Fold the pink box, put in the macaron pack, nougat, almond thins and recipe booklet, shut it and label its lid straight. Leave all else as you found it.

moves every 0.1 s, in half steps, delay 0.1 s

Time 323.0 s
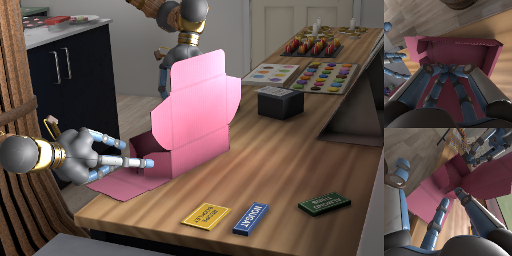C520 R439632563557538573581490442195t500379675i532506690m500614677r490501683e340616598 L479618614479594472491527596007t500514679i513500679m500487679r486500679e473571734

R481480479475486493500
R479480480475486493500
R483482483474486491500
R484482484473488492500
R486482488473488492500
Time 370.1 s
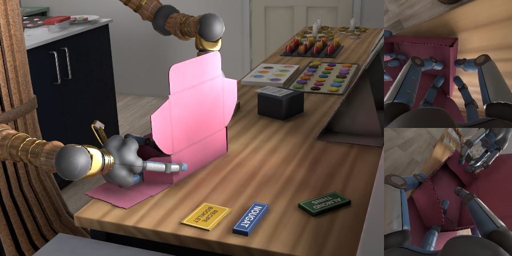C520 R462644584557533575580499440155t500420680i532505689m501595679r485506684e343616598 L495635625486596474486524596041t500534677i529500675m500473674r467500676e469575740

L498500497t500493498i494501498m500505499r510499496
Rt500502499 L497506495503500498500i492500497m500506498r511500496
Rt500503499 L497510495507500495500t500491497i490500496m500509497r514500495
Rt500505499 L497512495507500495500t500492497i490500496m500508497r513499495
R496516498t500509500 L496512498507500495500t500493497i492501496m500507496r511499495
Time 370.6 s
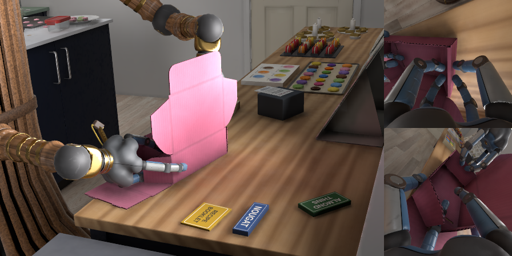C520 R462644584557534575580499440156t500420678i532505689m501595679r485506684e343616598 L495636625488596477487522597029t500527675i521499673m500479673r474501674e469575739

R496516498t500512501 L496512498508500494500t500492497i491501496m499509496r512498495
Rt500515501 L495514496508500494500i491501496m499509496r512498495
L495514496507500495500t500493498i492501497m499509496r511497495
L495516496507500495500t500493498i492501497m499509496r512497495
Rt500503500 L497518495507500495500t500493497i492501496m499509495r512496494
